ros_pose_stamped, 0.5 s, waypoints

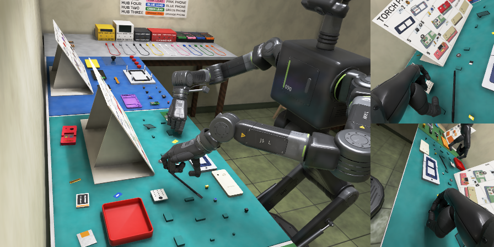R 433 -206 2, 0 -1 -100, 42 91 -1, 0, tips 18 35 106, 19 53 108, 7 44 68, -10 41 61, -21 40 55. L 572 127 66, 0 0 -100, -82 58 0, 30, tips 16 -16 108, 16 -79 108, 6 -43 74, -10 -40 66, -21 -39 59. Base. Camera 908 789 634, -39 -79 -47, -92 39 12
right_pose: {position: {x: 0.4328, y: -0.2063, z: 0.0019}, orientation: {x: 0.214, y: 0.977, z: -0.004, w: 0.001}}
right_gripper: {position: 0.0000}
right_thumb: {thumb_x: 0.0177, thumb_y: 0.0352, thumb_z: 0.1062}
right_index: {index_x: 0.0189, index_y: 0.0531, index_z: 0.1076}
right_middle: {middle_x: 0.0067, middle_y: 0.0442, middle_z: 0.0683}
right_ring: {ring_x: -0.0098, ring_y: 0.0410, ring_z: 0.0608}
right_little: {little_x: -0.0211, little_y: 0.0404, little_z: 0.0550}
left_pose: {position: {x: 0.5719, y: 0.1275, z: 0.0664}, orientation: {x: 0.459, y: -0.888, z: -0.001, w: 0.002}}
left_gripper: {position: 0.0302}
left_thumb: {thumb_x: 0.0161, thumb_y: -0.0158, thumb_z: 0.1077}
left_index: {index_x: 0.0160, index_y: -0.0787, index_z: 0.1079}
left_middle: {middle_x: 0.0065, middle_y: -0.0433, middle_z: 0.0742}
left_ring: {ring_x: -0.0096, ring_y: -0.0401, ring_z: 0.0656}
left_little: {little_x: -0.0214, little_y: -0.0393, little_z: 0.0594}
base: {forward: 0.0000, left: 0.0000, turn_left: 0.000}

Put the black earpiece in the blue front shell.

right_pose: {position: {x: 0.4331, y: -0.1689, z: 0.0304}, orientation: {x: 0.184, y: 0.983, z: -0.001, w: 0.000}}
right_gripper: {position: 0.0005}
right_thumb: {thumb_x: 0.0178, thumb_y: 0.0374, thumb_z: 0.1052}
right_index: {index_x: 0.0189, index_y: 0.0508, index_z: 0.1064}
right_middle: {middle_x: 0.0066, middle_y: 0.0443, middle_z: 0.0683}
right_ring: {ring_x: -0.0099, ring_y: 0.0412, ring_z: 0.0605}
right_little: {little_x: -0.0208, little_y: 0.0403, little_z: 0.0550}
left_pose: {position: {x: 0.5718, y: 0.1273, z: 0.0666}, orientation: {x: 0.459, y: -0.888, z: 0.000, w: 0.002}}
left_gripper: {position: 0.0305}
left_thumb: {thumb_x: 0.0162, thumb_y: -0.0157, thumb_z: 0.1077}
left_index: {index_x: 0.0160, index_y: -0.0787, index_z: 0.1078}
left_middle: {middle_x: 0.0064, middle_y: -0.0433, middle_z: 0.0743}
left_little: {little_x: -0.0210, little_y: -0.0392, little_z: 0.0587}
base: {forward: 0.0001, left: 0.0001, turn_left: 0.000}
